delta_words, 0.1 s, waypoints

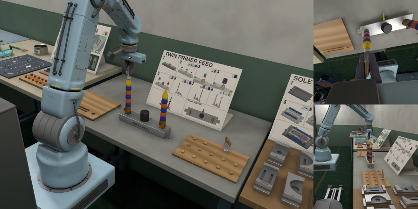R -95 415 1067, 0 100 0, 84 0 -55, 8. Base. Camera 662, 3 47 88, 100 -7 0

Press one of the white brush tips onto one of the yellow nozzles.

R down 9 tipaway 0 close 8 B500501500
